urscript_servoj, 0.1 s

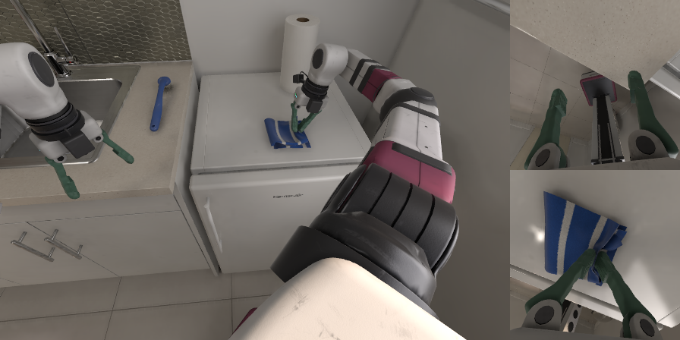R joints 4 80 56 -88 85 10, 352 -566 878, 15 15 -98, -67 -71 -21, 2. L joints 89 -8 29 -164 109 -149, 522 -78 980, 0 0 -100, 0 -100 0, 100. Torso joints 696. Camera 99 -59 1340, 41 -48 -77, -77 -64 0
servoj([0.0644, 1.3976, 0.9752, -1.5379, 1.4856, 0.1705]) # right
rq_move(249) # right
servoj([1.5483, -0.1350, 0.4994, -2.8611, 1.9090, -2.5938]) # left
rq_move(0) # left
set_torso([0.696])

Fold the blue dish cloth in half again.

servoj([0.0967, 1.3886, 1.0000, -1.6241, 1.5161, 0.2136]) # right
rq_move(177) # right
servoj([1.5470, -0.1355, 0.5029, -2.8615, 1.9112, -2.5928]) # left
